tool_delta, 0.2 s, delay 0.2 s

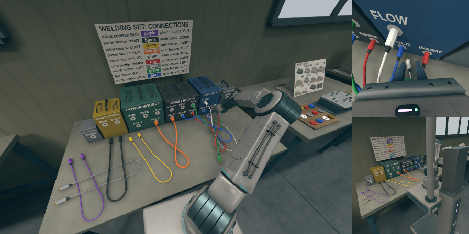R 276 611 732, -37 81 45, 77 0 64, 27. Base. Camera 681, 0 67 74, 100 0 0

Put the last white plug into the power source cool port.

R491496518500500500505 B500500500
